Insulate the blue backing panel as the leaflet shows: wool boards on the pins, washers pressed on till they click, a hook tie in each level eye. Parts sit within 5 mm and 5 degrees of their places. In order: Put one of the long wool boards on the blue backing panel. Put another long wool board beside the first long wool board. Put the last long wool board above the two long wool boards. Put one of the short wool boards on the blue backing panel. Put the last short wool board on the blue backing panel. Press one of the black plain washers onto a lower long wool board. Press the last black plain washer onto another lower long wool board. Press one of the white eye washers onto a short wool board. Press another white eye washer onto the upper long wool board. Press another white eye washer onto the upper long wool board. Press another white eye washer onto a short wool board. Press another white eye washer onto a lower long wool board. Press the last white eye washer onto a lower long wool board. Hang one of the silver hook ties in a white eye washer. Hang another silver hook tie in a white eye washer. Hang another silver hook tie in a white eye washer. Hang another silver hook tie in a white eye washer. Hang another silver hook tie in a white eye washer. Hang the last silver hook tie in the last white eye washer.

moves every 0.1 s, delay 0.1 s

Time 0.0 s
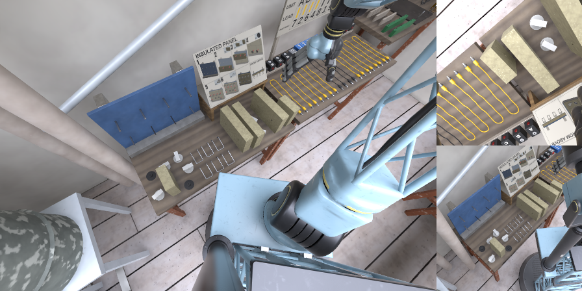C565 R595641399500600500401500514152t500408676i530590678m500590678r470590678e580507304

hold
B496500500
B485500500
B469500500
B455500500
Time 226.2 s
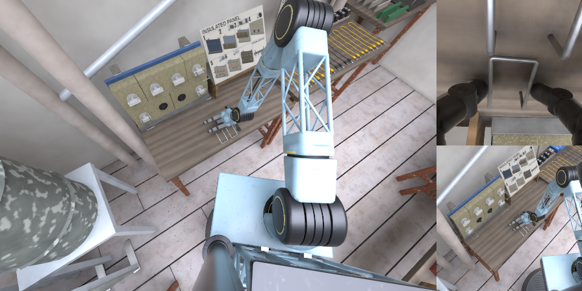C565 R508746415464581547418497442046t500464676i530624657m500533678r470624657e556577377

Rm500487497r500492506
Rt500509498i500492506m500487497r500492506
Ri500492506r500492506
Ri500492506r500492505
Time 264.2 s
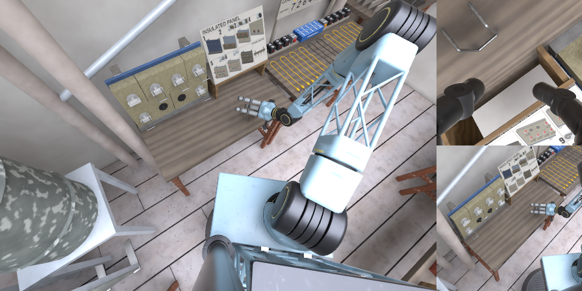C565 R552726420446559560420442486054t500460676i530622659m500537678r470625657e609572362

R497499503483511501500
R498499504484511501500
R497499504484512501500
R497499504484512501500
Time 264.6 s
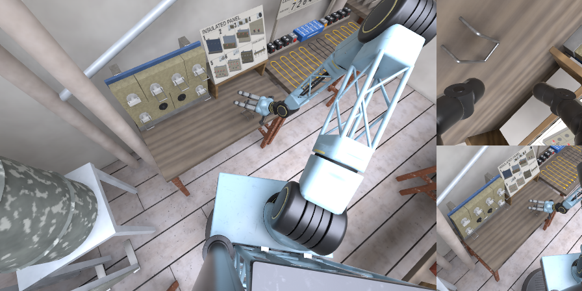C565 R551726421453571552421439512054t500460676i530622659m500537678r470625657e605566360

R496500503485513500500
R497500503485513500500
R496499503486513499500
R498499504486514499500
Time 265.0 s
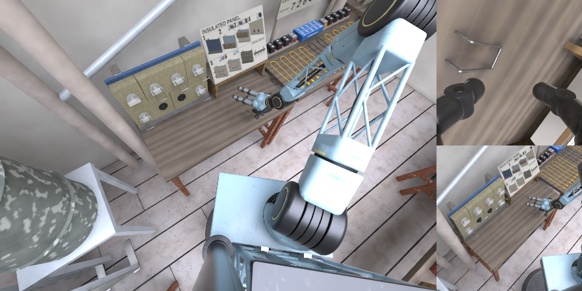C565 R549726422461581544427444538054t500460676i530622659m500537678r470625657e602562360

R497500503486514499500
R497500504486514498500
R497500503489511498500
R498499501495506499500
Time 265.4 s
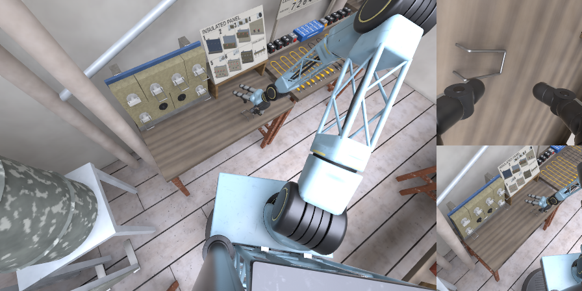C565 R549727423470589534436455562054t500460676i530622659m500537678r470625657e597560360

hold
hold
hold
R499501502495506499500
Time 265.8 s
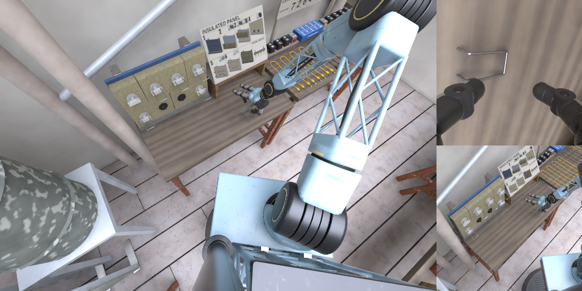C565 R548726424472591531439458568054t500460676i530622659m500537678r470625657e594559361

R498501503490512497500
R496500504488516496500
R496500504488516496500
R497500503489516496500
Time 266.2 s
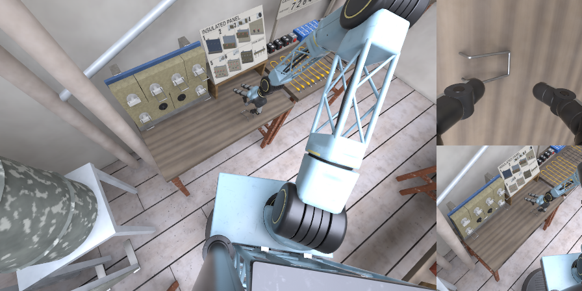C565 R548727424479595525448468579054t500460676i530622659m500537678r470625657e587558362

R498501504489516495500
R496501504490516495500
R496501504490516494500
R497501503491516494500
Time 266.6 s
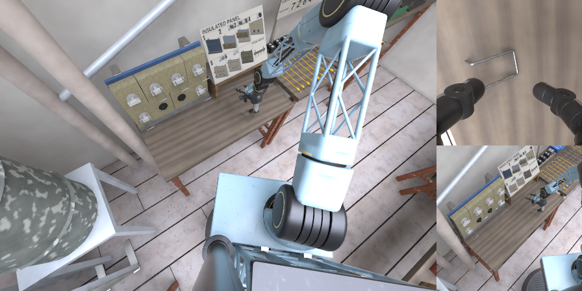C565 R547727426488598513467483593054t500460676i530622659m500537678r470625657e576557365

R496501504491516493500
R497502504491517492500
R497502503492517492500
R497502503493516492500
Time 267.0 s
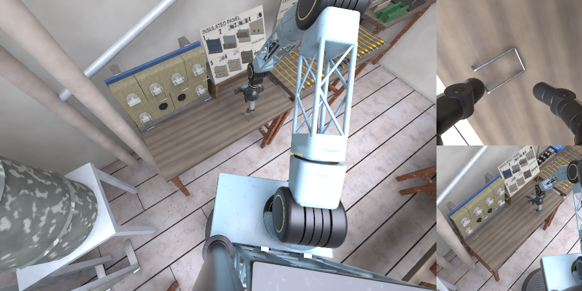C565 R546728427499600502489498599054t500460676i530622659m500537678r470625657e561559368

R497501503493516491500
R497502504493516491500
R497503503493516490500
R498503503494516490500
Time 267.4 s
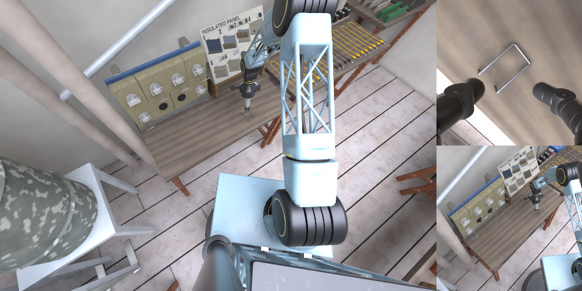C565 R545729428509599491513508599054t500460676i530622659m500537678r470625657e548564370

R497503503495516489500
R498503503495515489500
R498504503495515489500
R498504503496515488500
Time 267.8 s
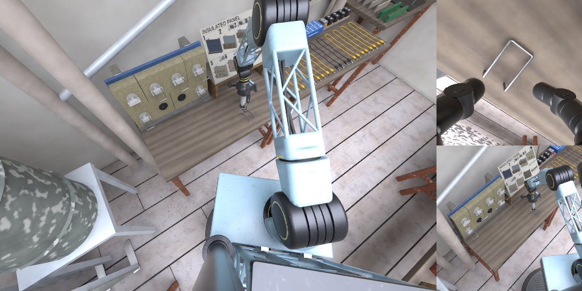C565 R544730429519596480537512592054t500460676i530622659m500537678r470625657e536571373

R497505502496515487500
R497505501496515487500
R499506501497515487500
R500507501497514487500
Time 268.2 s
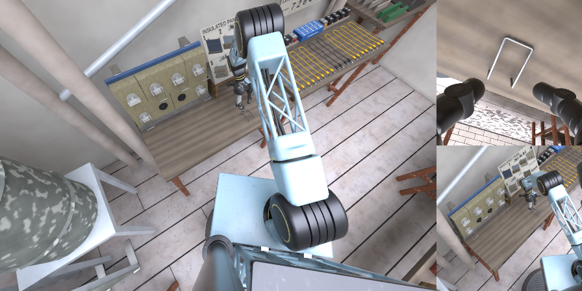C565 R544731429530590469558509581054t500460676i530622659m500537678r470625657e527582374

R499508500498513487500
R500509499498510489500
R502509498499508492500
R502506499499504495500
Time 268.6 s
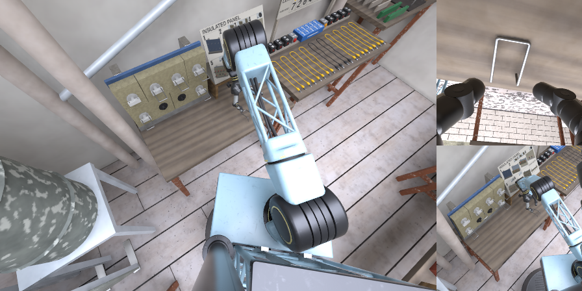C565 R544734429538583460573500569054t500460676i530622659m500537678r470625657e519594376

hold
hold
hold
hold
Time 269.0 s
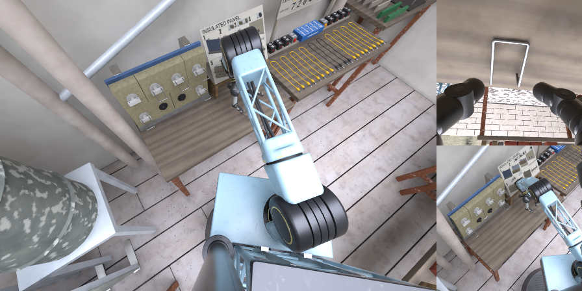C565 R544736429540581458575498566054t500460676i530622659m500537678r470625657e518597376

R504507493
R508513488500501500500
R509519487
R506519492
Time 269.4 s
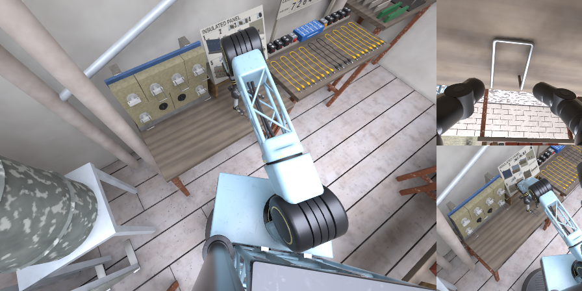C565 R546739426540581457576498565054t500460676i530622659m500537678r470625657e518598376

R503519495
R501515498501500500500
R500508500
R500503500
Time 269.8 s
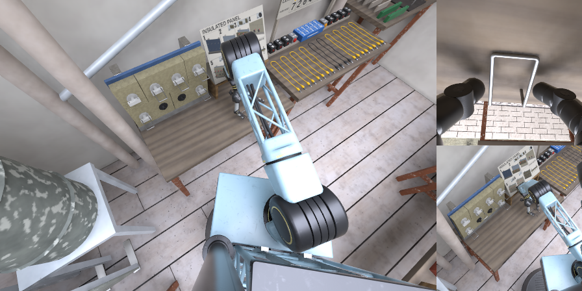C565 R547746424540581458576497565054t500460676i530622659m500537678r470625657e518602377

hold
Rt500503500i500502498m500497500
Rt500505500m500495500
hold
Rt500505500i500503497m500495500
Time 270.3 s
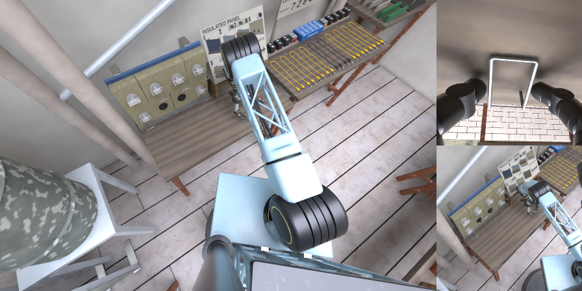C565 R547747424540582458576497565048t500463676i530621660m500534678r470625657e518603377

Rt500501500m500499500
Rt500503499i500502498m500494498r500498502
Rt500507498i500498501m500489497r500494505
Rt500509498i500494504m500486497r500492506
Ri500493505r500492506
Rt500509498i500495504m500487497r500492506
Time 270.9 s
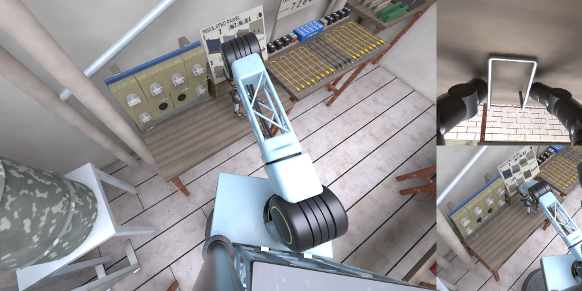C565 R547747424540582458576497565044t500465676i530613667m500532678r470618662e518603377

Ri500498501r500492505
Rr500492505
R500500500i500499500r500492505
R500498500r500492505
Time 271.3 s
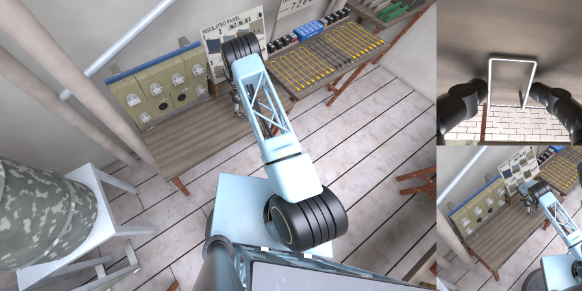C565 R547746424540582458576497565044t500465676i530607671m500532678r470609668e518602377

R500486500r500492505
R500471499r500492504
R500454500i500504497r500492504
R499444500
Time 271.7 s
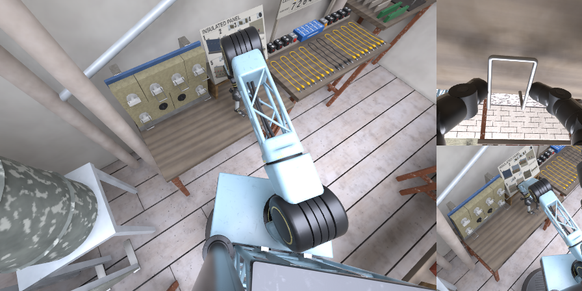C565 R547739424540582458576497565044t500465676i530603674m500532678r470600674e518598376

R498440500
R496440499499499501500
R493444498498495504500e508455485
R490448497497490507500
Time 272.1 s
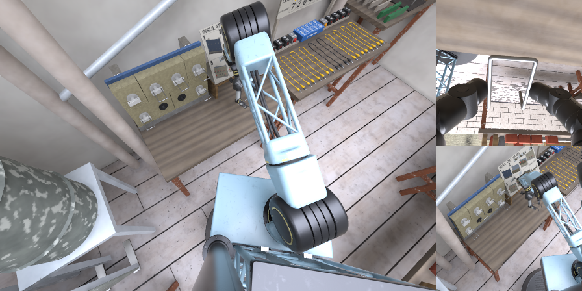C565 R546715424539582459575498567044t500465676i530602674m500532678r470596676e518579371

R488454496496486510500
R484459495496484511500
R482462494496484511500
R481463494496484511500
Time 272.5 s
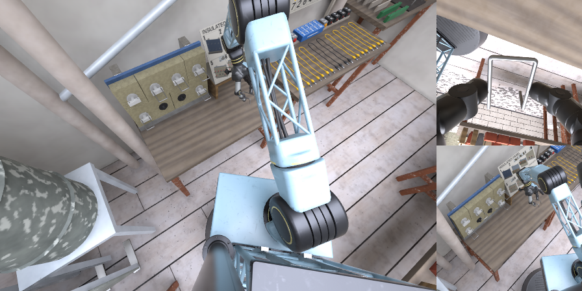C565 R540697422535586463559510580044t500465676i530602674m500532678r470595676e522561364

R479464493496483511500
R476466492497483511500
R473468492498483511500
R472469492498483510500
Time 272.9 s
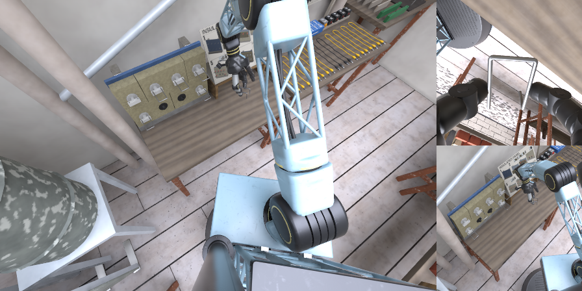C565 R531683419530589467536521591044t500465676i530602674m500532678r470595676e526548356

R471470492498482510500
R470472491498482510500
R470472490498482510500
R470473490498483509500
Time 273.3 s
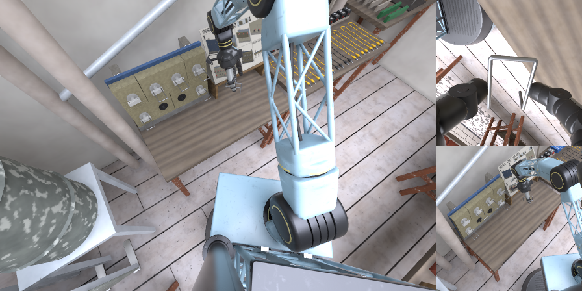C565 R519671416526593473508526596044t500465676i530602674m500532678r470595676e528538348

R469473491499482509500
R468474491499482509500
R468474490499482509500
R469475490500482509500
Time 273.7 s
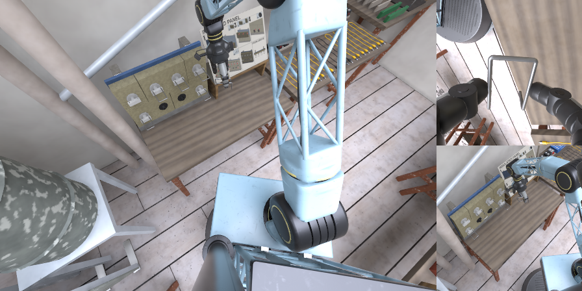C565 R506661412521595477480527594044t500465676i530602674m500532678r470595676e530530341

R468475490500481508500
R467476490500481508500
R465478490501481508500
R468480491501483507500
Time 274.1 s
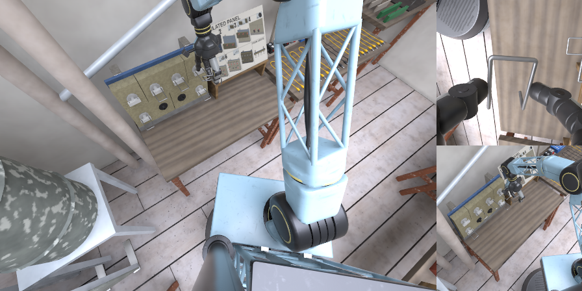C565 R493651408515597483453523585044t500465676i530602674m500532678r470595676e531525335

R479487493501489505500
R492495497500496502500
hold
hold
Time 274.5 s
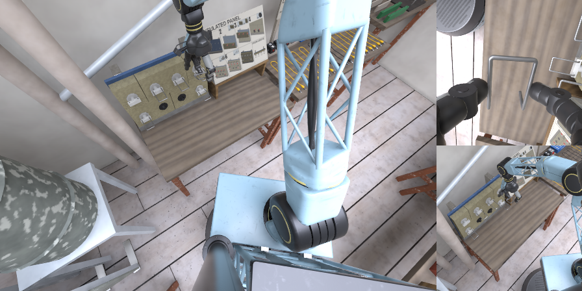C565 R485647406512598486440519578044t500465676i530602674m500532678r470595676e532522331

hold
R486493496500493503500
R472486492501485505500
R462482488502480506500
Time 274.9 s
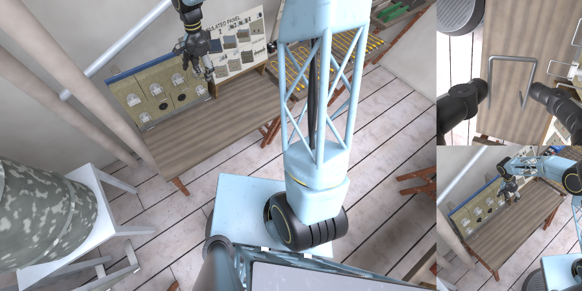C565 R482645405510598486435517574044t500465676i530602674m500532678r470595676e531522331

R462484487503480506500
R462488489503481506500
R462489489503481506500
R460490488503480506500
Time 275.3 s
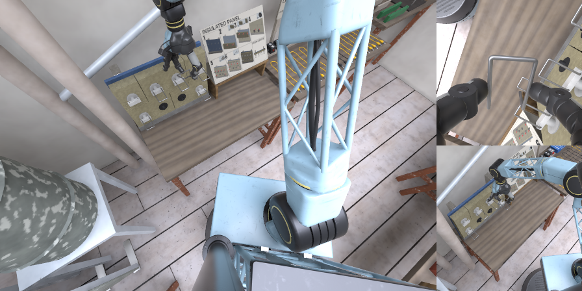C565 R466639401505600492416509554044t500465676i530602674m500532678r470595676e530520327

R461492488503480506500
R461494488504481505500
R461496488504481505500
R460496488504480504500
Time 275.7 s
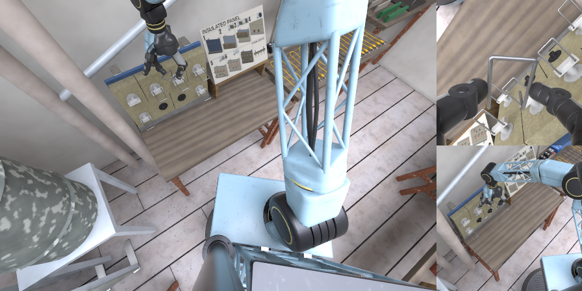C565 R450636396500600498404501529044t500465676i530602674m500532678r470595676e528519326

R460497488504480504500
R460499488505481504500
R460500488506481504500
R460502488506480504500
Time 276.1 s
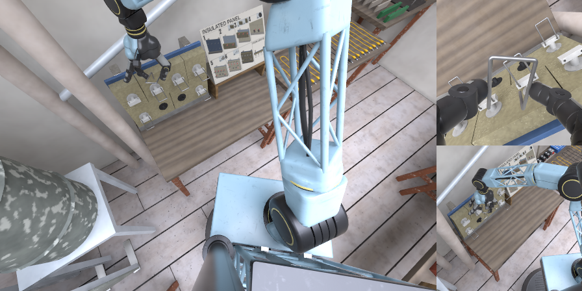C565 R433635391495600503400495501044t500465676i530602674m500532678r470595676e524521326

R460505490506480504500
R461509490506481503500
R462513491506481503500
R465519493507481502500
